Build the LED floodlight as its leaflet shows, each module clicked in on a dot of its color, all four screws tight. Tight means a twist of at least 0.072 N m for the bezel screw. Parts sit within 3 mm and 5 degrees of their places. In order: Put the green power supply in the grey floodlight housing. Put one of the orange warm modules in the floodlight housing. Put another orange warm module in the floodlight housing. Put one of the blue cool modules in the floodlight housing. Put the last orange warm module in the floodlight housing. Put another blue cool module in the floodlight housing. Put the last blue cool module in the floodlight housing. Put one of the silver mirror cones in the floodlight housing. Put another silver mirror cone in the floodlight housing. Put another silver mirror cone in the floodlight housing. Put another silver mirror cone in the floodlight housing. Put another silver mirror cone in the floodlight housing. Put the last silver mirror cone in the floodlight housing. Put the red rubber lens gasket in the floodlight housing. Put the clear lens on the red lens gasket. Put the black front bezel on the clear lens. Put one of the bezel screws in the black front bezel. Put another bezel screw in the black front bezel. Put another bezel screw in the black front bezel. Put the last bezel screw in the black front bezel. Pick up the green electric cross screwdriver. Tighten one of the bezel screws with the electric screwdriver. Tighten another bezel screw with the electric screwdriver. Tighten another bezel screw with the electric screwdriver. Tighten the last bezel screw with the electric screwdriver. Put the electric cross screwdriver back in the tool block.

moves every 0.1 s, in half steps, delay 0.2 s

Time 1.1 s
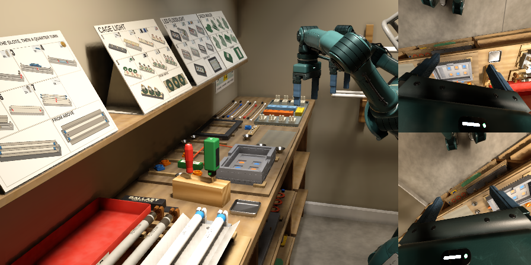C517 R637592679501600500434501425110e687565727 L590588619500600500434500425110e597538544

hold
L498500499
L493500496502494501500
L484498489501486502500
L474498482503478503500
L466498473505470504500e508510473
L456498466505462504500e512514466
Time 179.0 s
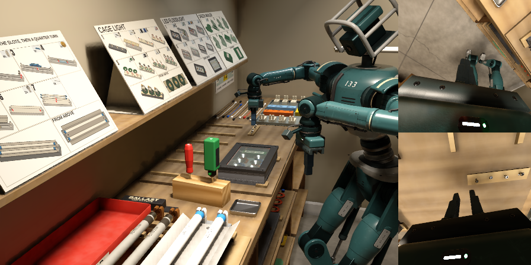C517 R566652779499600501525499597024e640591797 L584638581501600500482500598000e640586532

R500528506
hold
hold
hold
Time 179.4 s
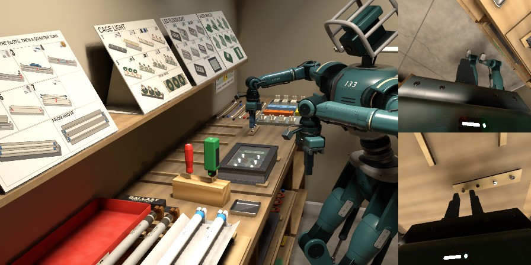C517 R566658787500600500535500594024e640591797 L584638581501600500482500598000e640587532

hold
hold
R499510498507500519500
R497518495511500534500e557506498 Le500498500
R499522496507500527500
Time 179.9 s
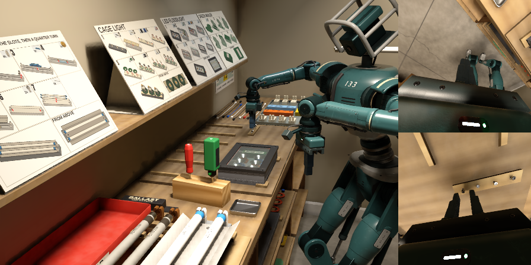C517 R566658787498600501534500594024e640591797 L584638581501600500482500598000e640587532

R497524497503500511500
R498518499
R500506500500498500476
hold
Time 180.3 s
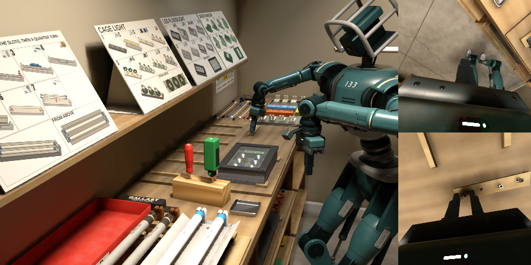C517 R566663786482598506534501594024e648591797 L584638581501600500482500598000e640586532

hold
hold
hold
hold
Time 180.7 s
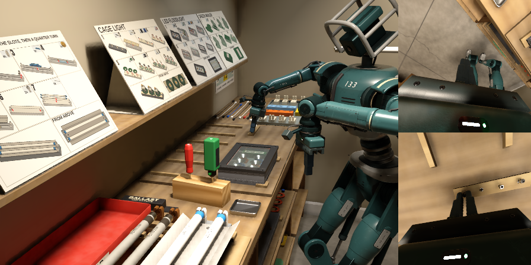C517 R566663786482598506534501594008e648591797 L584638581501600500482500598000e640586532

R500498500
R502486501
R502472494
R494466471
R482466442499502498500
R469466414
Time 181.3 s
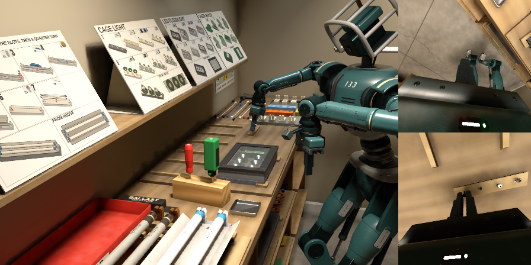C517 R566660786482598506534501594008e649591797 L584638581501600500482500598000e640586532

R461464393499500496500
R458464381497500495500
R457464377497500495500
R457466377499500496500
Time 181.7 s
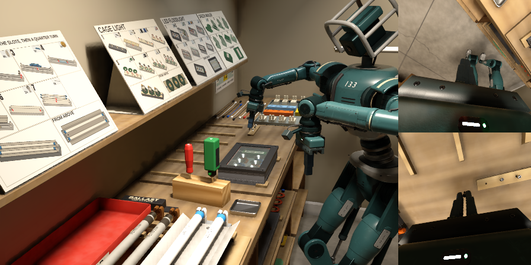C517 R560652769484599506535500594008e637591797 L584638581501600500482500598000e640586532

R457470377497498495500e381490465 Le502500501
R455476376e383486453
R455482376497500497500e386484441
R456492374497500495500
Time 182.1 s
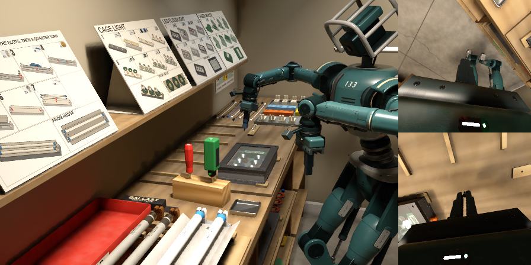C517 R551645741488599504534500594008e612590792 L584638581501600500482500598000e640586532

R456498374499500496500
R458502373499500496500
R458502373497500497500
R456502374497500497500
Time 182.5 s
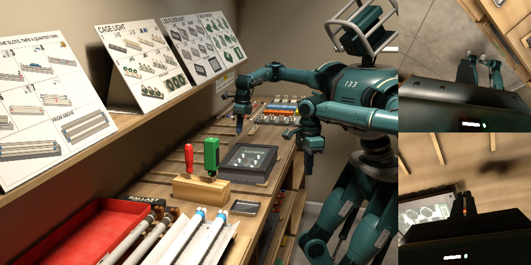C517 R542643714491600504534499594008e587588776 L584638581501600500482500598000e640586532

R454502374497500497500e435496387
R454502374497500497500
R456502374499500498500
R456504374499500498500
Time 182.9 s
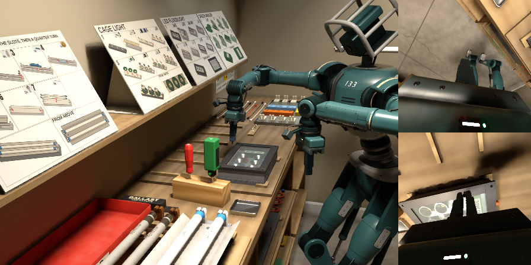C517 R533643686495600502535499594008e570588752 L584638581501600500482500598000e640586532

R455504376497498497500
R458504388497498497500
R464504404499500498500
R474506432
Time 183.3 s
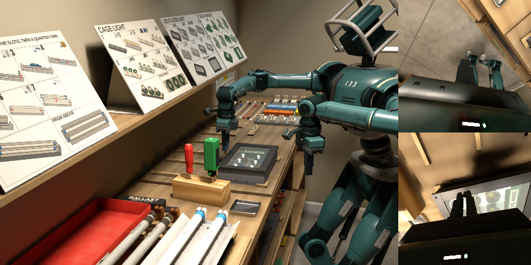C517 R523644658499600501534499594008e563588722 L584638581501600500482500598000e640586532

R483510459
R490508485
hold
hold
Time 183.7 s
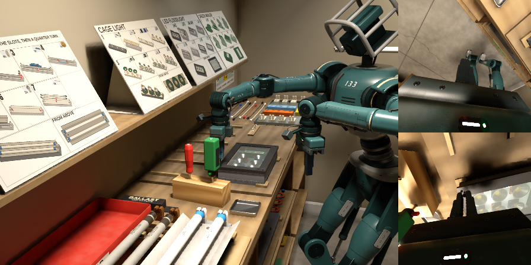C517 R518645642500600501534499594008e565590700 L584638581501600500482500598000e640586532

R498500501
hold
hold
hold
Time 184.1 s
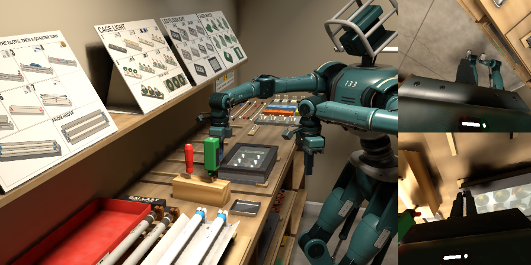C517 R518645642500600501534499594008e565590700 L584638581501600500482500598000e640586532

R502502499
R504504495
R504508493
R502510494
R501510498
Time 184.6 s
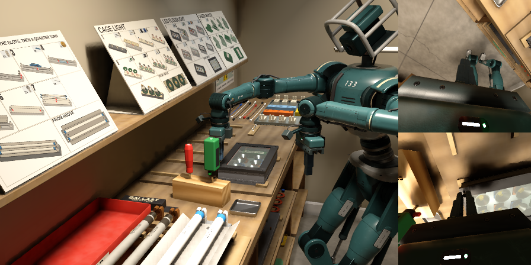C517 R518646641500600501534499594008e565590699 L584638581501600500482500598000e640586532

R500510500
R500510500
R500510500
R500512500
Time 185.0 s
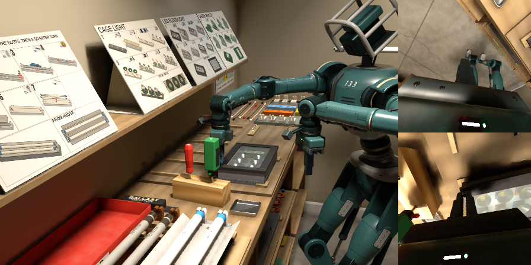C517 R518648640500600501534499594008e566591699 L584638581501600500482500598000e640586532

R500512500
R500510500
R500506500
hold
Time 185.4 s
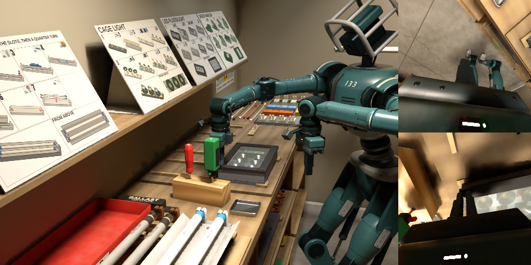C517 R518651640500600501534499594008e566592699 L584638581501600500482500598000e640586532

R501502498
hold
R501502498498500499515
R501502498498500499509
hold
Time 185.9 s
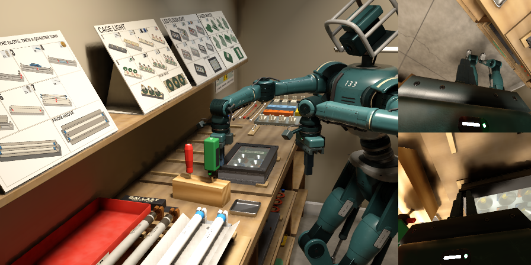C517 R519651640500600501534499594008e566593699 L584638581501600500482500598000e640586532

hold
hold
R500490500
R500480500
R501472504
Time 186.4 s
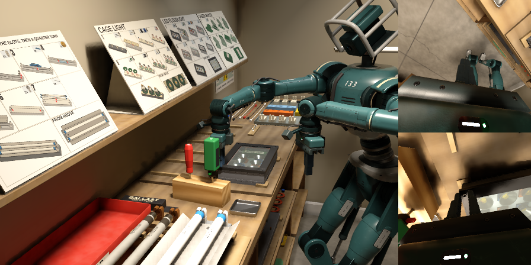C517 R519651640500600500534500594017e566593699 L584638581501600500482500598000e640586532

R503470511
R511480539
R523494571
R533502601
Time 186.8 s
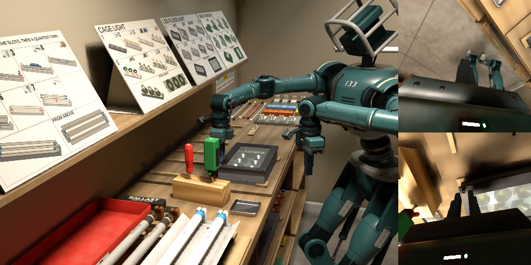C517 R519646641500600500534500594017e565590701 L584638581501600500482500598000e640586532

R538504618501500498507
R540506625
R542506625
R542506625
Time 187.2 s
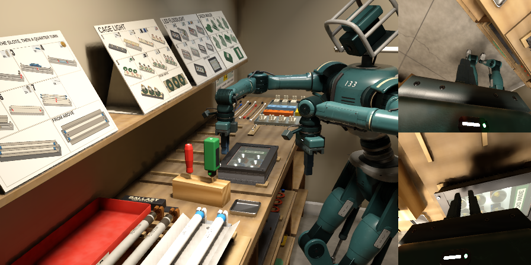C517 R525646661500600500535500594022e563590727 L584638581501600500482500598000e640586532

R542508627
R542508625
R544508626e570498610
R544506628e578498602
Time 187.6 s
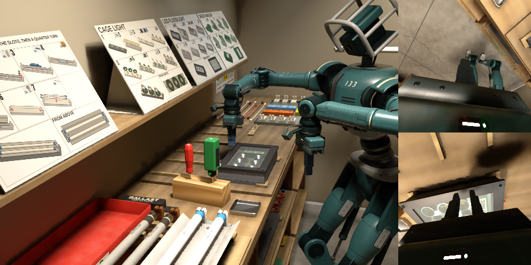C517 R534647689500600500534500594024e571590755 L584638581501600500482500598000e640586532

R542506627e587500594
R542508627e591504581
R542506627502498501500e597502573
R542506625e602500564
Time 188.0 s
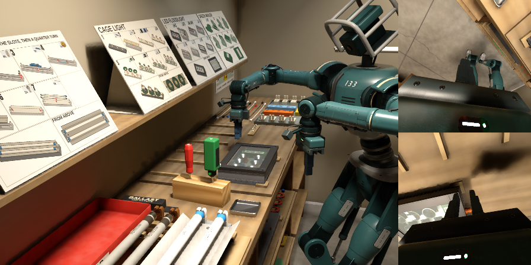C517 R543648716500600500535500594024e588590777 L584638581501600500482500598000e640586532

R541506623
R540506625501500498500
R542506625
R543504623
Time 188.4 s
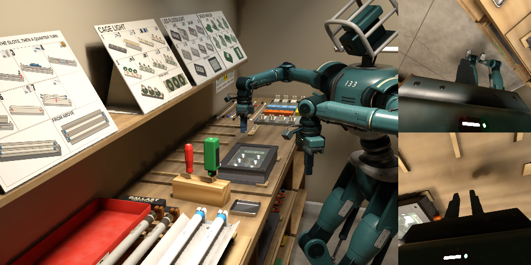C517 R552649744499600500534500594024e611591791 L584638581501600500482500598000e640586532

R542506625
R541506623e576502510
R540506620e565504505
R535512602e547502503
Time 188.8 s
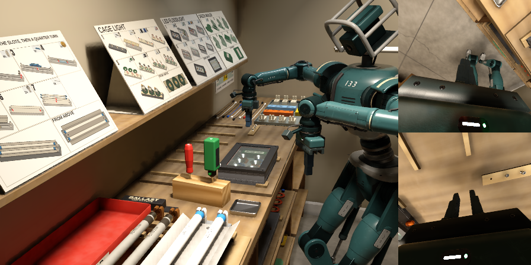C517 R560651771500600500534500594024e632590797 L584638581501600500482500598000e640586532

R528520581e531500501
R515530548e514500502
R507534519e501500502
R499522504e495498503
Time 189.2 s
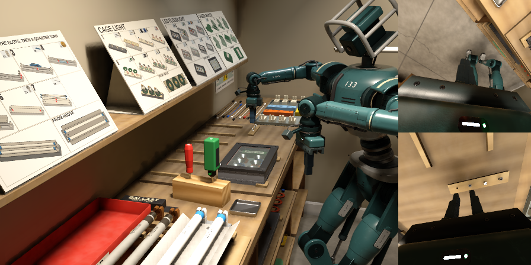C517 R568653793500600500534500594024e643591797 L584637581501600500482500598000e640587532

R498508499e498500499
Re500500500
hold
hold
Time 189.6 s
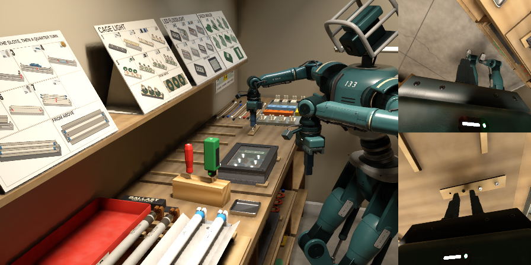C517 R568658796500600500534500594024e643591797 L584638581501600500482500598000e640586532

hold
R496508501500500479500
R494518500499500462500
R494524498499500468500
R500524500500500485500
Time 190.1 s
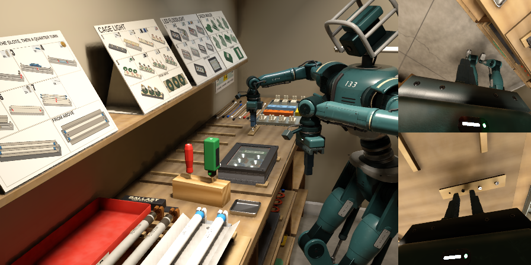C517 R568659796506600500534498594024e639591797 L584638581501600500482500598000e640586532

R504514501
R502506501501500498476
hold
hold
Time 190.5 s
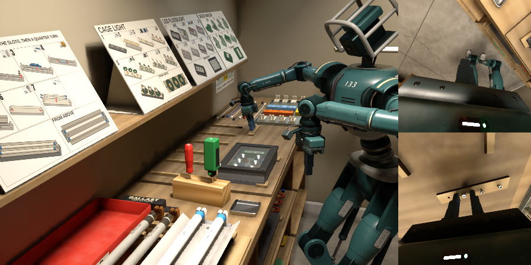C517 R568663796521598500533493594024e630591796 L584638581501600500482500598000e640586532

hold
hold
hold
R498496499
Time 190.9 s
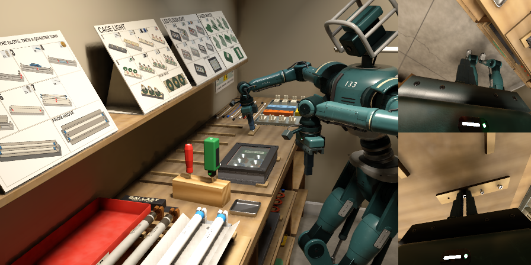C517 R568664796521598500533493594008e629591796 L584638581501600500482500598000e640586532

R496486499
R495472496
R498462485499500502500
R502456465
R504468428
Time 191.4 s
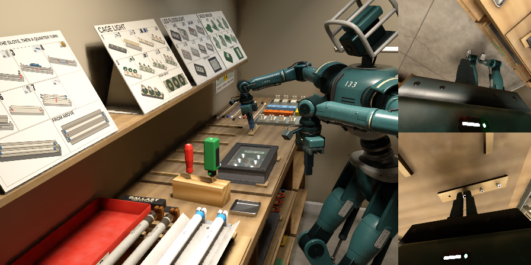C517 R567660796521598500533493594008e630591796 L584638581501600500482500598000e640586532

R506482393499500502500
R507488377
R506488373498500501500
R507490371497500503500
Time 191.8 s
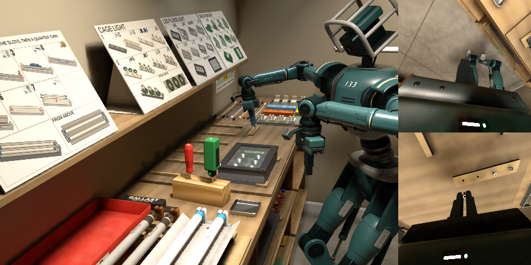C517 R568653781519598500533493594008e631591797 L584638581501600500482500598000e640586532

R506490373
R505488370498500501500
R502486371498500501500e423500479
R498484372498500506500e415494469 Le502496501
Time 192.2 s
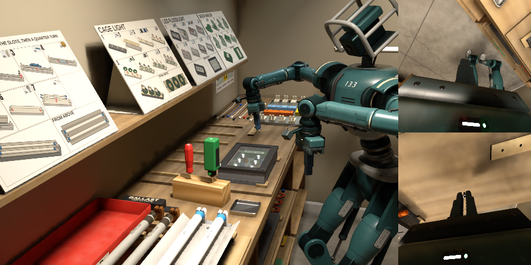C517 R570651753517599500533494594008e623591795 L584638581501600500482500598000e640586532

R491484374500500508500e405494462
R487482373502500509500e400492443
R485480373500500508500e395488432
R485480375500500508500
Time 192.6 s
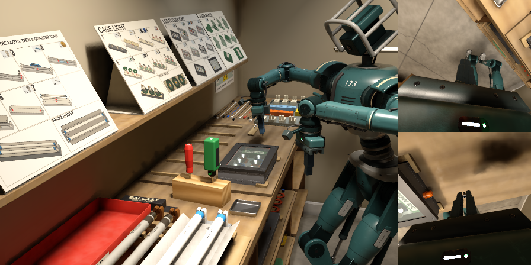C517 R570647726513599500533495594008e605590788 L584638581501600500482500598000e640586532

R484482377499502510500
R483484374501502511500
R483486374502500509500
R481490373498500506500e435488383
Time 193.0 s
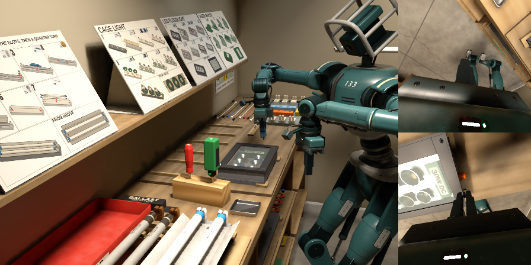C517 R567643698507600501534497594008e582588771 L584638581501600500482500598000e640586532

R479496373497500503500e448486385
R477502374497500503500e460494382
R474506376
R474506376
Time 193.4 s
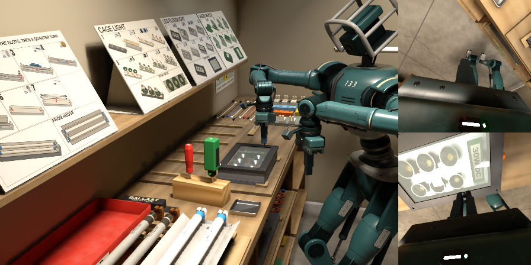C517 R563641670503600502534497594008e567585745 L584638581501600500482500598000e640586532

R475506378497498503500
R476508389
R480508406
R485510437
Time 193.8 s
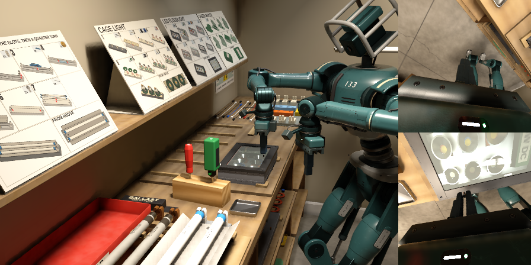C517 R559642643501600501533499594008e563586718 L584638581501600500482500598000e640586532

R489512466
R493510488
R497504497
hold
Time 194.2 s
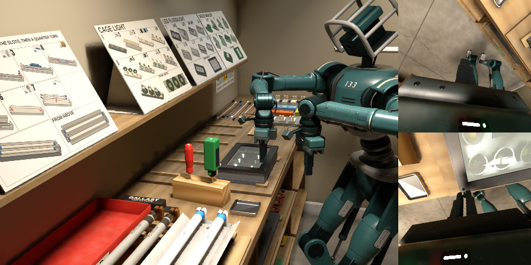C517 R556644628500600500533499594008e565588703 L584638581501600500482500598000e640586532

hold
hold
R499504502
R499508502
R499510504
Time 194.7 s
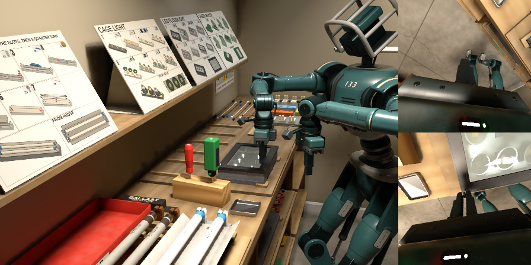C517 R556645627500600500533500594008e565588702 L584638581501600500482500598000e640586532

R499510504
R499512502
R500512500
R500512500
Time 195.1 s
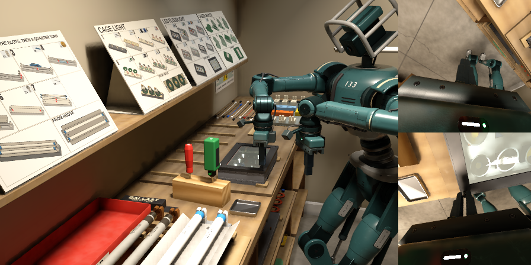C517 R556647628500600500533500594008e565589703 L584638581501600500482500598000e640586532

R501510498
R500514500
R500500500
hold
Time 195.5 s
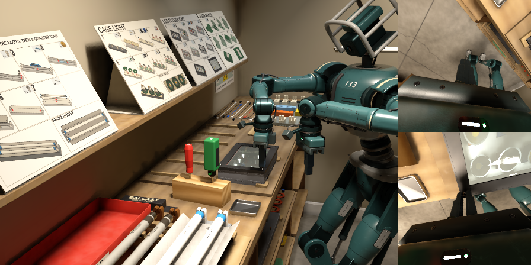C517 R556648628500600500533500594008e565590703 L584637581501600500482500598000e640586532

hold
hold
hold
hold
hold
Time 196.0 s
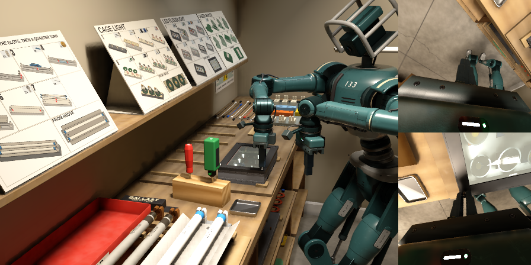C517 R556648628500600500533500594008e565590703 L584638581501600500482500598000e640586532

R500502500
hold
R499504502
hold
R501504502
R502504501
hold
R502504499
R501504498
hold
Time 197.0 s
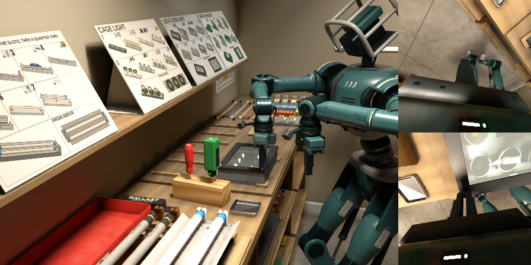C517 R556648628500600500533500594008e565590703 L584638581501600500482500598000e640586532

R499502498
hold
R498504499
R499504502
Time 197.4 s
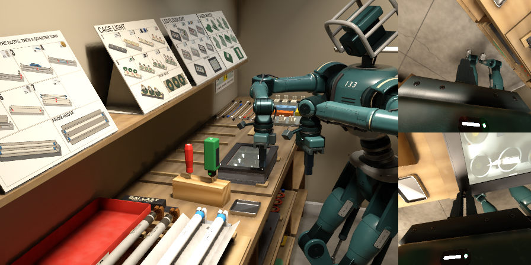C517 R556648628500600500533500594008e565590703 L584638581501600500482500598000e640586532

hold
hold
hold
R497504503
hold
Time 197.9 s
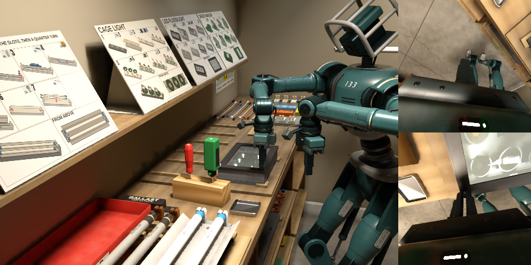C517 R556648628500600500533500594008e565590703 L584638581501600500482500598000e640586532

R499502504
R501504504
R503504503
R504504501
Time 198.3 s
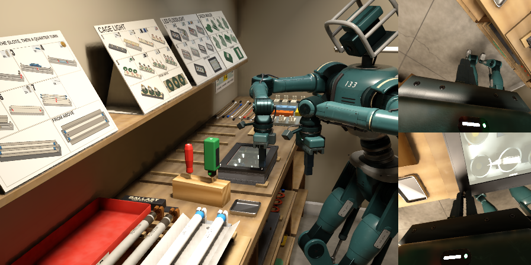C517 R556648628500600500533500594008e565590703 L584638581501600500482500598000e640586532

R503502497
R501504496
R499502496
R497500497
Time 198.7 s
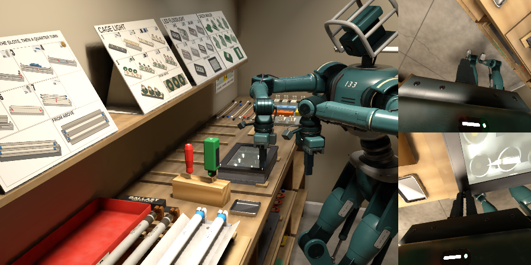C517 R556649628500600500533500594008e565590703 L584638581501600500482500598000e640586532

R496500499
R496504501
R499504504
R499504504
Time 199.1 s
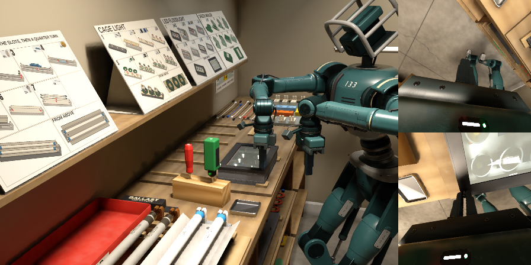C517 R556649627501600500533500594008e565590702 L584638581501600500482500598000e640586532

hold
hold
hold
R499504502
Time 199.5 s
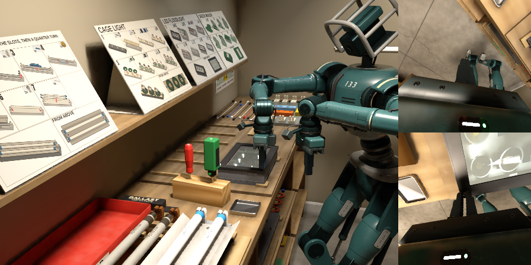C517 R556649628501600500533500594008e565590703 L584638581501600500482500598000e640586532

R500508500
R500512500
R500500500
hold
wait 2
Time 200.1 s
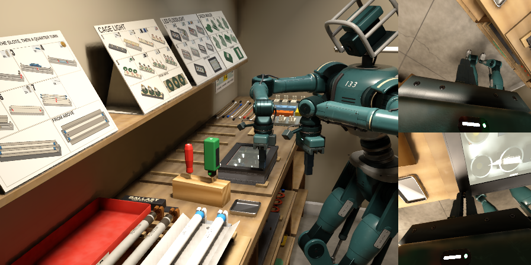C517 R556649628500600500533500594008e565590703 L584638581501600500482500598000e640586532

hold
hold
hold
R500502500
R500504500
R499506502
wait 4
R502504501
hold
R500506500
R498504499
hold
